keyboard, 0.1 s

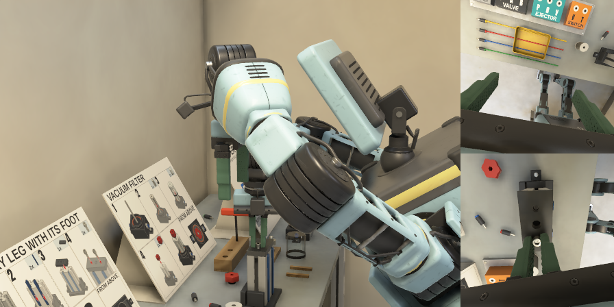R 56 521 1448, -1 100 0, 100 1 -8, 12. L 2 294 1118, 0 100 1, 27 -1 96, 110. Base. Camera 679, 0 21 98, 100 2 0

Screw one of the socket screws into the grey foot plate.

R> e13 x12
